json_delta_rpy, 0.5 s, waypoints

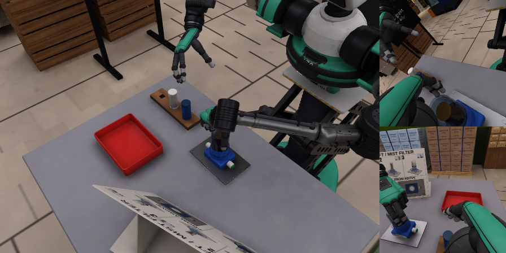R 450 -186 191, 0 64 -77, 100 0 0, 96, tips 15 -12 123, 21 106 124, 4 106 125, -13 107 122, -28 104 102. L 518 18 113, 0 -1 -100, 44 90 -1, 73, tips 15 -3 124, 24 -91 125, 7 -91 125, -10 -40 66, -21 -39 59. Base. Camera 904 468 809, -36 -57 -74, -82 57 -5

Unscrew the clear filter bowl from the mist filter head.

{"right": {"position": {"x": -0.3, "y": 0.5, "z": 0.4}, "rotation": {"roll": 0.0, "pitch": -0.1, "yaw": 0.0}, "thumb": {"thumb_x": -0.1, "thumb_y": 0.0, "thumb_z": 0.0}}, "left": {"position": {"x": -0.7, "y": 0.4, "z": -0.6}, "rotation": {"roll": 0.2, "pitch": -0.2, "yaw": -3.8}, "grip": 0.77, "thumb": {"thumb_x": 0.0, "thumb_y": 0.1, "thumb_z": 0.0}, "index": {"index_x": 0.5, "index_y": -0.5, "index_z": 0.4}, "middle": {"middle_x": -0.5, "middle_y": -0.4, "middle_z": 0.3}, "ring": {"ring_x": 0.0, "ring_y": -0.7, "ring_z": -0.2}, "little": {"little_x": 0.2, "little_y": 0.0, "little_z": 0.1}}, "base": {"forward": -0.1, "left": 0.0, "turn_left": 0.0}}
